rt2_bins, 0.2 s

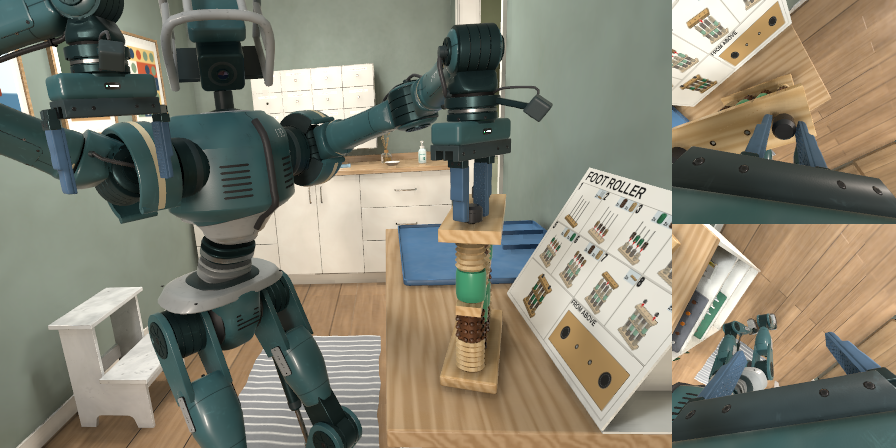R 259 -326 345, 0 0 -100, 0 -100 0, 110. L 566 10 261, 0 -1 -100, -20 -98 1, 34. Base. Camera 841 -560 408, -66 71 -25, 74 67 -7

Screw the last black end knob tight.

0 128 128 128 128 128 128 0 128 128 128 128 128 128 187 128 128 128
